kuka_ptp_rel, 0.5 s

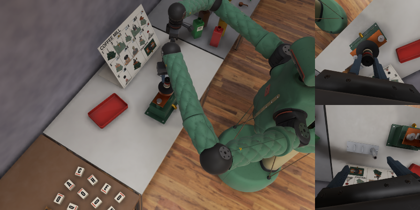R joints 95 42 -66 105 -79 115 -114, 716 -188 247, 0 0 -100, 0 100 0, 110. L joints 121 34 -99 103 116 -92 -7, 714 69 245, 0 0 -100, 96 28 0, 33. Torso joints 480. Camera 691 897 1384, 4 -51 -86, -99 -15 4

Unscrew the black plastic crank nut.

R: PTP_REL {A1 0.10, A2 -0.04, A3 0.04, A4 -0.08, A5 0.08, A6 0.09, A7 0.00}
L: PTP_REL {A1 5.72, A2 -1.27, A3 -7.40, A4 -0.08, A5 3.74, A6 4.64, A7 52.44}
L: GRIP(22.6)
SET_torso({t1 -1.5})
